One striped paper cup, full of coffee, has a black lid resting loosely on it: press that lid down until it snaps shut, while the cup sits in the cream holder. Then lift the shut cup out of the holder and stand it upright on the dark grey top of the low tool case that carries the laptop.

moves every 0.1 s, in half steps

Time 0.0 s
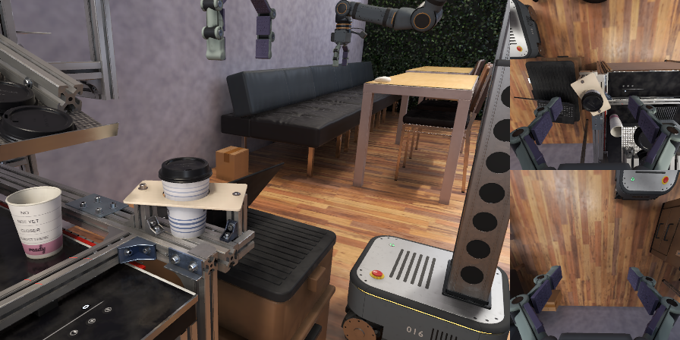C519 R596518663500600500448500414106e661470615 L500505385500600500448500414106e570427422

R502498501 L504496501500500500495
L497500507501496503500
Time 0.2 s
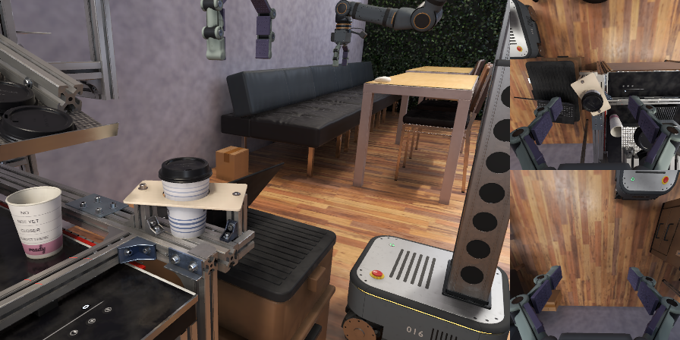C519 R596518663500600500448500414106e661470615 L500505385500600500448500414106e570427422

L488506519502490505487
L475514533503480508500
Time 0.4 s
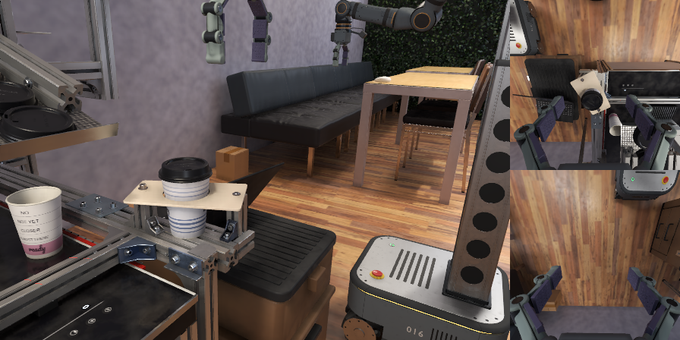C519 R596518663500600500448500414106e661470615 L499506387499600500451500413095e570428422

L463520546507470511484
L457524552507462515500
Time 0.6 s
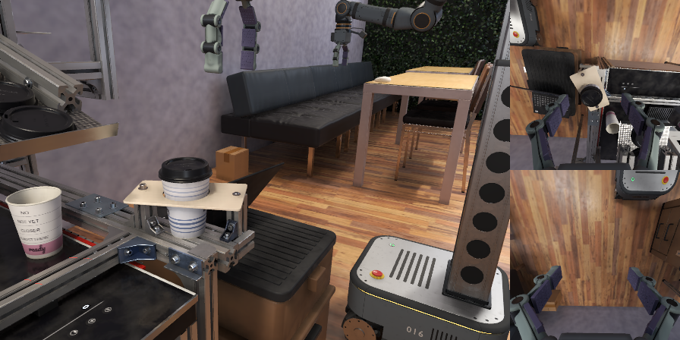C519 R596518663500600500448500414106e661470615 L496508391496600502459500409084e569430423

L455524551506458517488
L457522546504456519500
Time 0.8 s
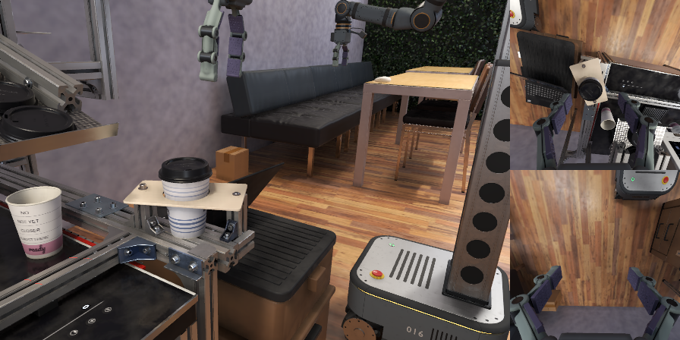C519 R596518663500600500448500414106e661470615 L492510395491600503470500405076e569432424

L459520540504456519489
L463516535504456519500
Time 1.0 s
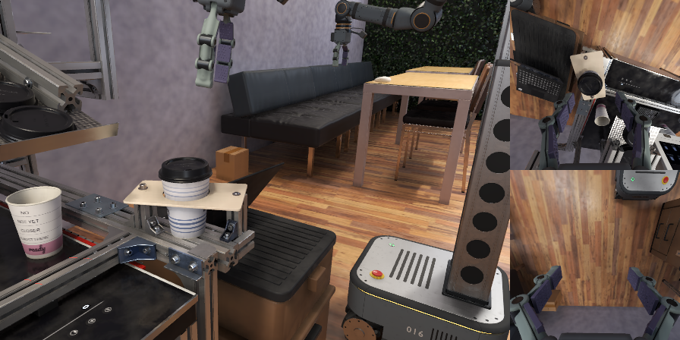C519 R596518663500600500448500414106e661470615 L488512398486599502482499402068e570433424

L465514530503456520490
L469512527501456520500
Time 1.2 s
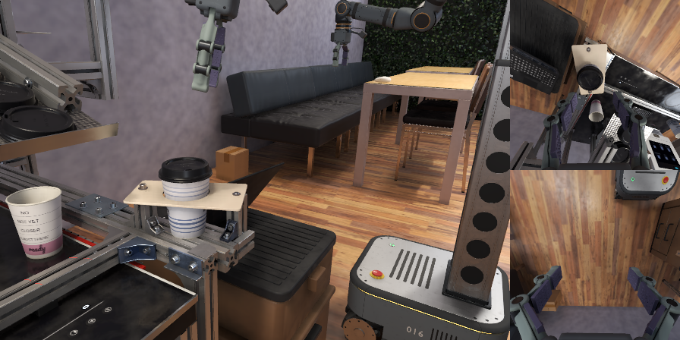C519 R596518663500600500448500414106e661470615 L485513400480598500495499400061e571434424

L472512524501456520494
L475510521499456519500
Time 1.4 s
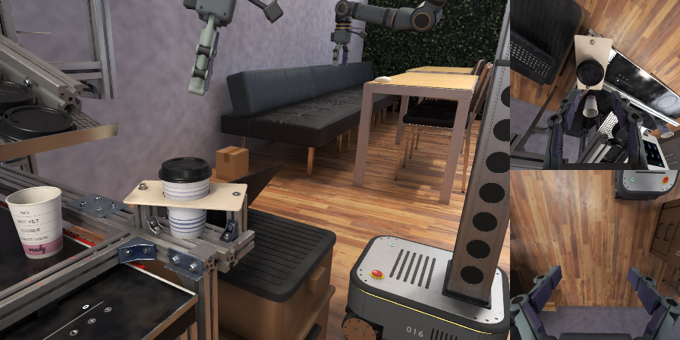C519 R596518663500600500448500414106e661470615 L482515402475597498507500400057e572434424

L478508519499456519500
L479506516497456518500
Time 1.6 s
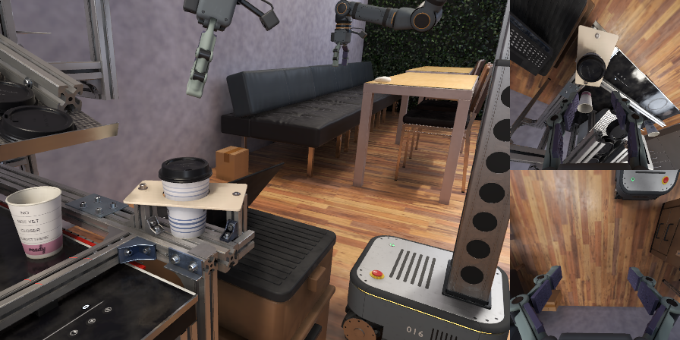C519 R596518663500600500448500414106e661470615 L480516403471595494520500402057e572435423

L481506512495458518500
L483504511494458517500
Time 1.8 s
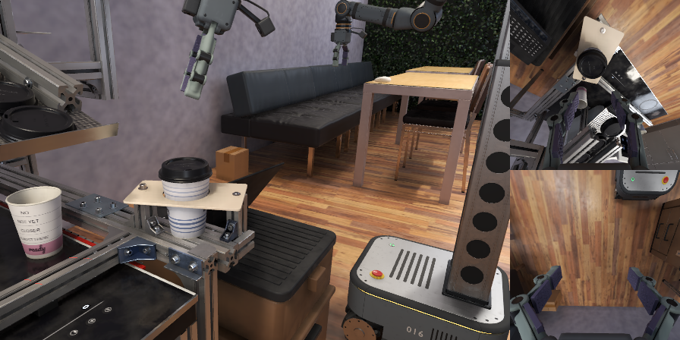C519 R596518663500600500448500414106e661470615 L479516404468594489532500405057e573435423

L486504508494456517500
L486502508492456516500
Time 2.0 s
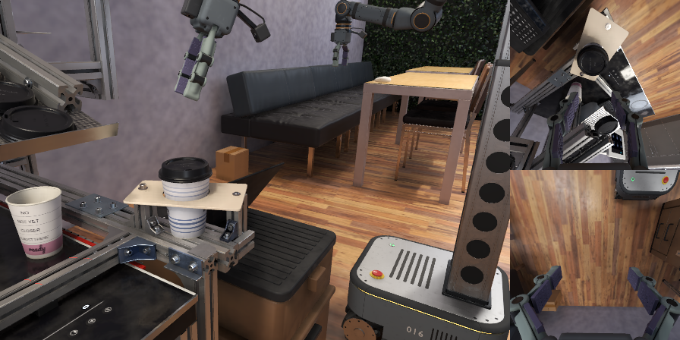C519 R596518663500600500448500414106e661470615 L477517405465592483543499410057e573437423

L489502507492456516500
L490502505490456515500
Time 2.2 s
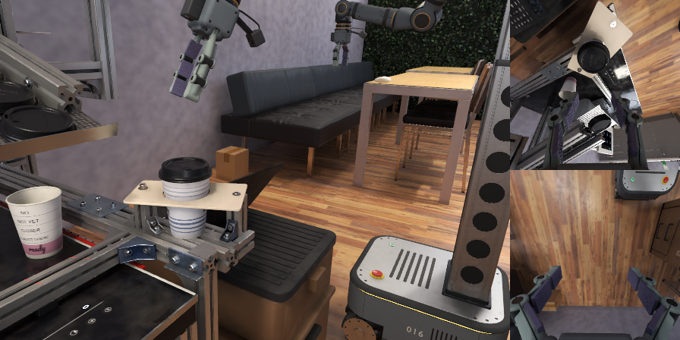C519 R596518663500600500448500414106e661470615 L476517405464590476554499416057e574439424

L492500503490456515500
L494500504491460514500
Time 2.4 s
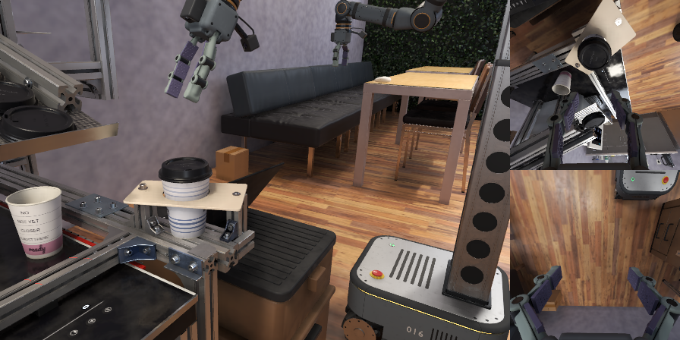C519 R596518663500600500448500414106e661470615 L475518406464588469564499423057e573441426

L497498503491468512500
L497496503493480508500
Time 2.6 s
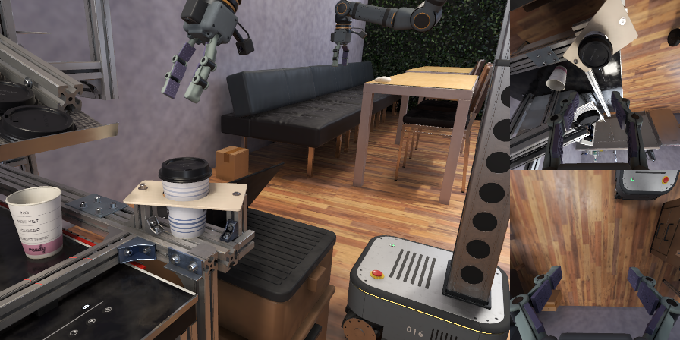C519 R596518663500600500448500414106e661470615 L475518406464586464571500429057e573444428

hold
hold
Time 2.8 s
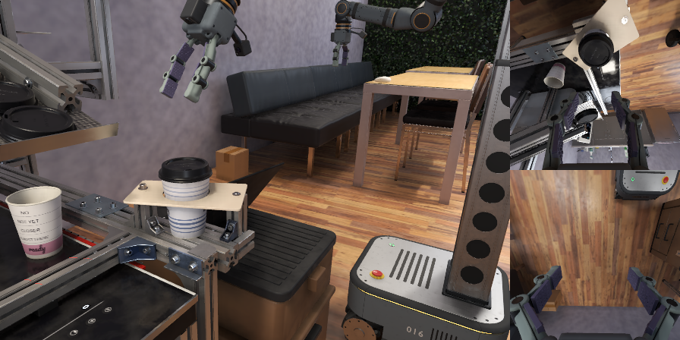C519 R596518663500600500448500414106e661470615 L474518406464585462572500431057e573445429

L504498500500498500500
hold
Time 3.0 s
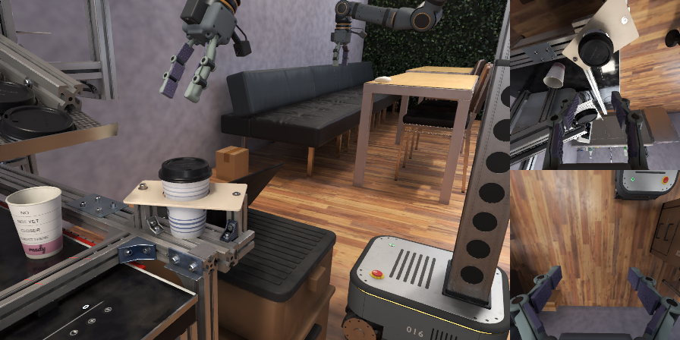C519 R596518663500600500448500414106e661470615 L474518406464585462573500431057e573445429

hold
R504502501 L504498501
R504510501e498510499 L504506501e499512502
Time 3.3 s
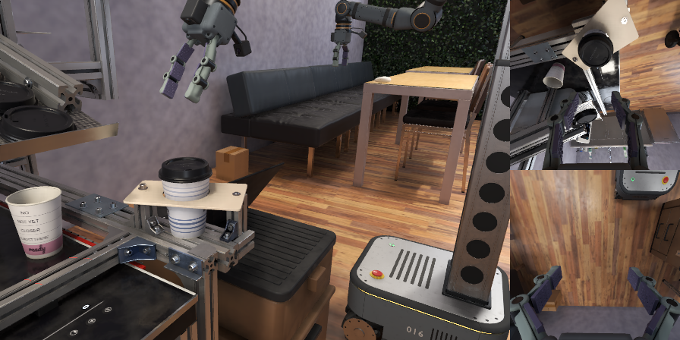C519 R596518663500600500448500414106e661470615 L474518406464585462573500431057e573445429

R504526500e498526499 L504522501e499528502
R503544499e498542499 L502542501e499546504
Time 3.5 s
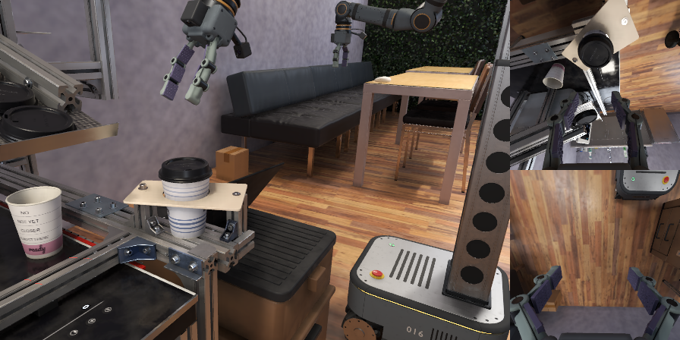C519 R596520663500600500448500414106e661472615 L475519406464585462573500431057e573446429

R502560501e497552497 L502558501e499560508
R502562501e496556499 L502560501e499564508
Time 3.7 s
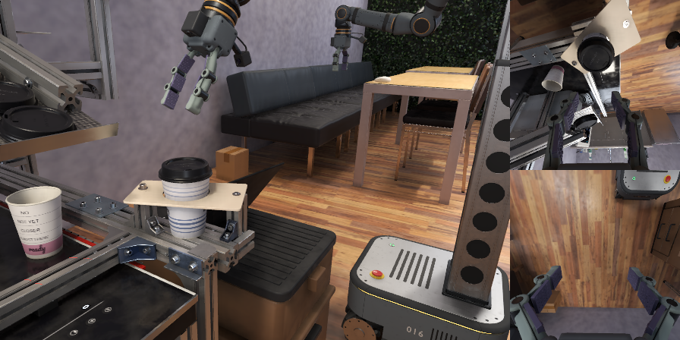C519 R596524663500600500448500414106e661476615 L475524406464585462573500431057e573451429

R502562501e496556499 L502560501e500562506
R502556501e498556499 L503554499e499558502
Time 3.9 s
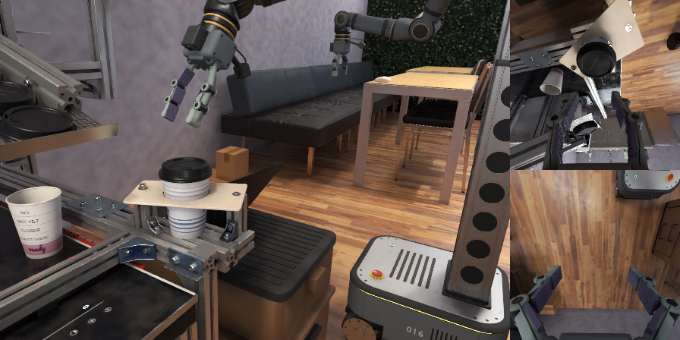C519 R596530663500600500448500414106e661481615 L474529406464585462573500431057e573456430

R503554499e498556499 L504552500e499558502
R502550501e497554501 L504548500e501554498
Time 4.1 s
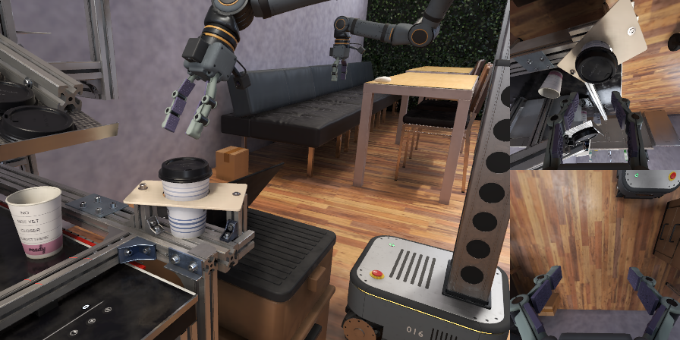C519 R596534663500600500448500414106e661485615 L474534406464585462573500431057e573461430

R502538501e499552504 L504538501e500546494
R502522501
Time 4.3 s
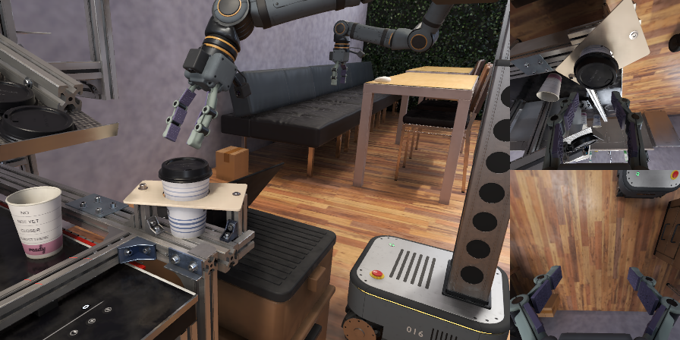C519 R596538663500600500448500414106e661490615 L475538406464585462573500431057e573465429

hold
hold
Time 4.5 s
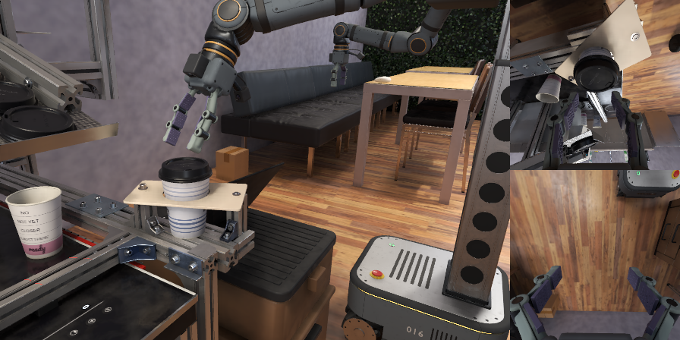C519 R596539663500600500448500414106e661492615 L474539406464585462573500431057e573466429

hold
L504510495
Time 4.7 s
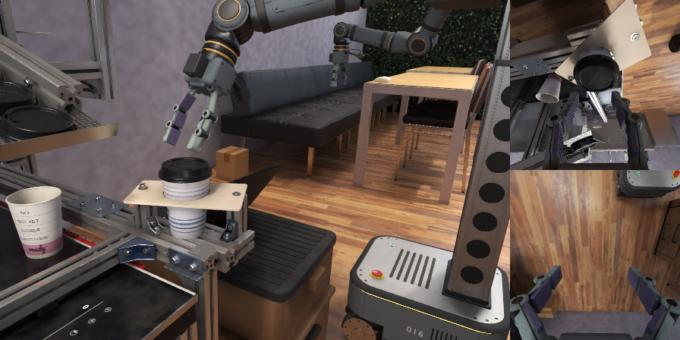C519 R596539663500600500448500414106e661492615 L475539406464585462573500431057e573466429

L502520488499500502500
L502526488
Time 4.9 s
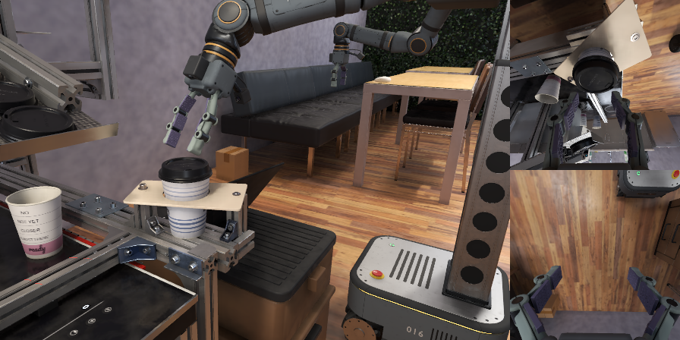C519 R596539663500600500448500414106e661492615 L475540405464585462573500431057e573467429

L503524493
L503524499
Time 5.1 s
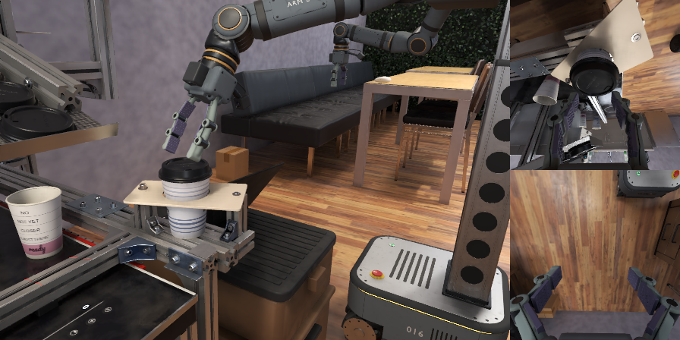C519 R596539663500600500448500414106e661492615 L475543404464585462573500431057e572469431

L504524501
L504524501
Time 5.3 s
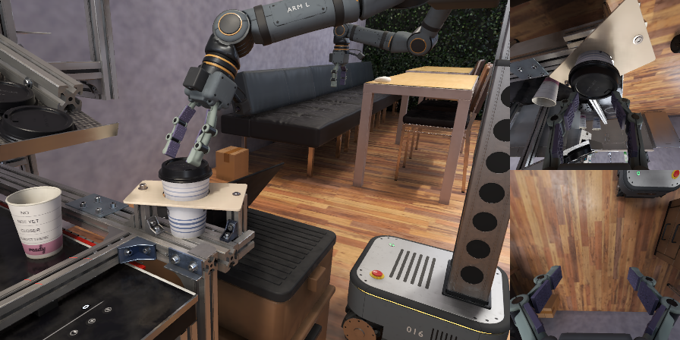C519 R596539663500600500448500414106e661492615 L474545404464585462573500431057e572470432

L504524501
L504530501
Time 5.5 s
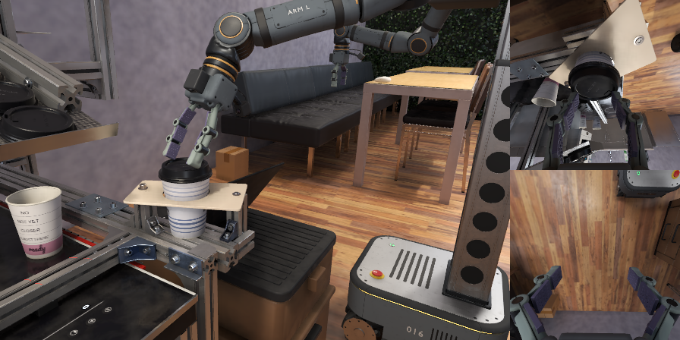C519 R596539664500600500448500414106e661492615 L474545404463585461573500431058e572471433

L504536500
L504538500503500497497
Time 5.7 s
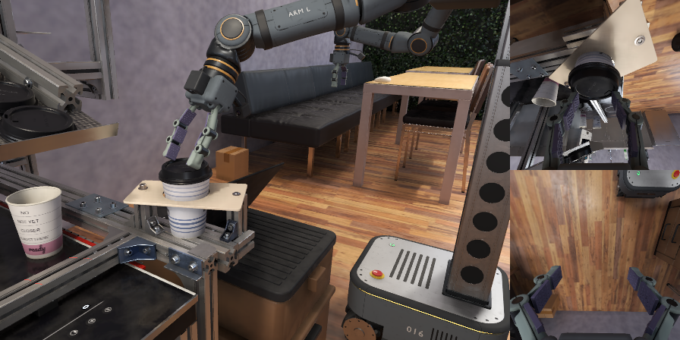C519 R596540664500600500448500414106e661492615 L474546404463584461573500431058e571472434

L504532500503500497508
hold
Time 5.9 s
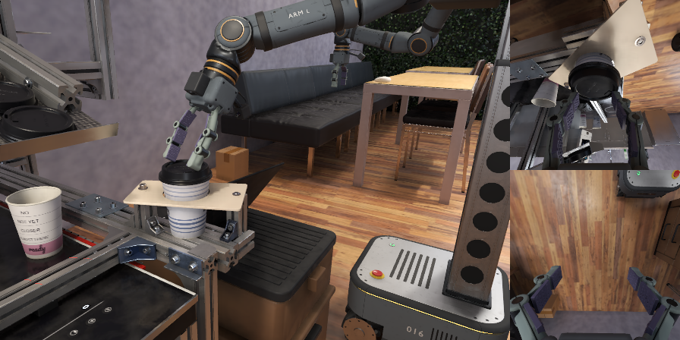C519 R597540664500600500448500414106e661492615 L474546404463584460573500431058e571472435

hold
hold
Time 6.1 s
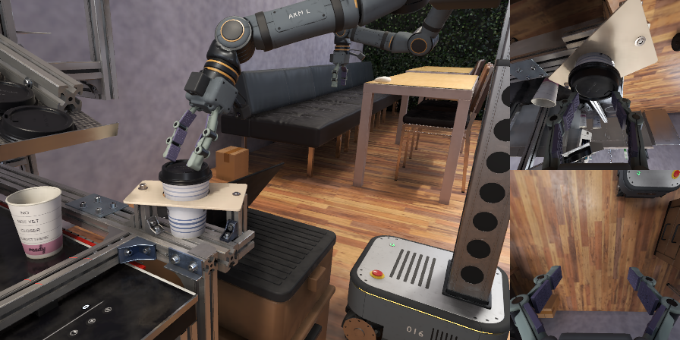C519 R597540664500600500448500414106e661492615 L474546404463584460573500431058e571472435

hold
L504506500
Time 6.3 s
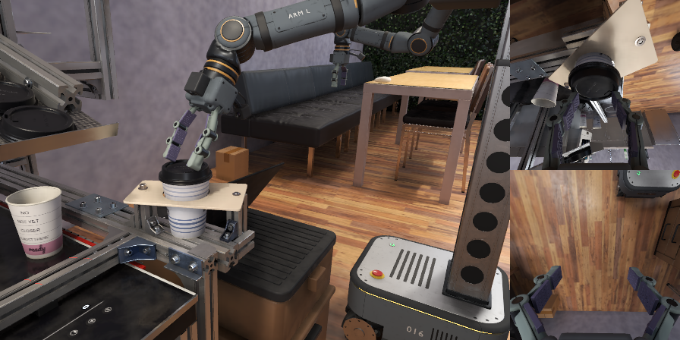C519 R597540664500600500448500414106e660492615 L474546404463584460573500431059e571472435

L504488500505500498540
L504484500505500498540
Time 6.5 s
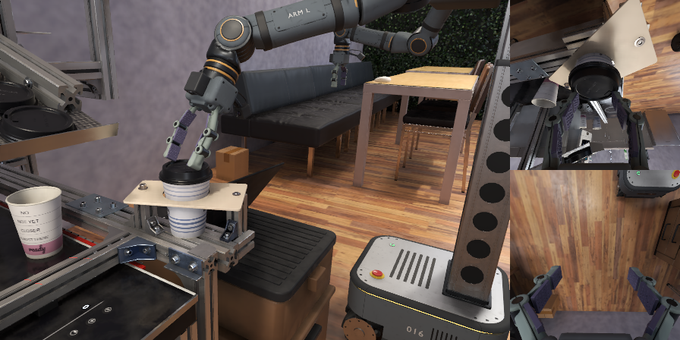C519 R596540664500600500448500414106e661492615 L474546405463585461573500431063e572471434

L503482499503500499540
R506498500 L504484500502500501532
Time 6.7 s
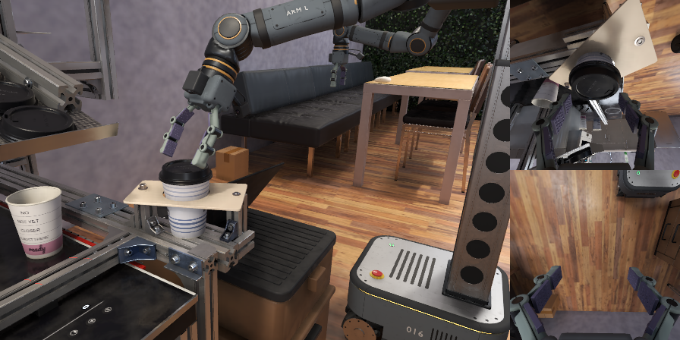C519 R595539663500600500448500414106e661492615 L474545404464585462573500431087e572470432

hold
R504500501
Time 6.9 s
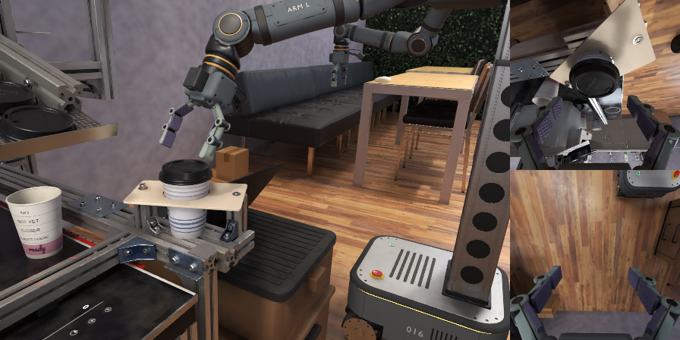C519 R596539663500600500448500414106e661492615 L475544404464585462573500431106e572470432

L502500501
L500512500
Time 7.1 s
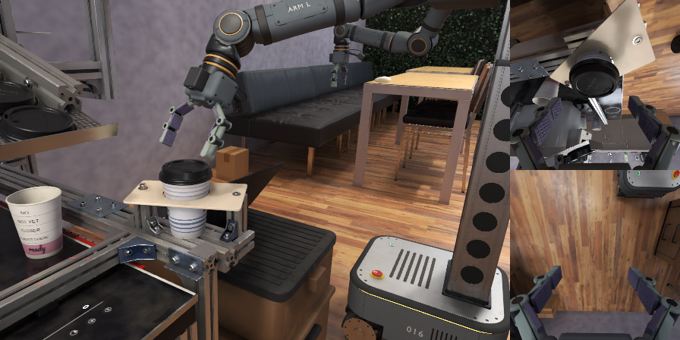C519 R596539663500600500448500414106e661492615 L475544404464585462573500431106e572470432

L501528498
L501546498
